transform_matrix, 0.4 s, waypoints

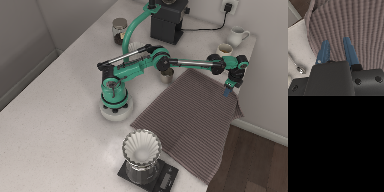R 414 250 71, 2 2 -100, -27 -96 -2, 24. Camera 366 -446 841, -27 53 -80, 89 46 0
matrix: 0.962 -0.273 0.015 0.414 -0.273 -0.962 0.016 0.250 0.011 -0.019 -1.000 0.071; gripper: 0.024

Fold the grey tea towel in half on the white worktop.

matrix: 0.771 -0.636 0.013 0.421 -0.637 -0.771 0.006 0.151 0.006 -0.013 -1.000 0.071
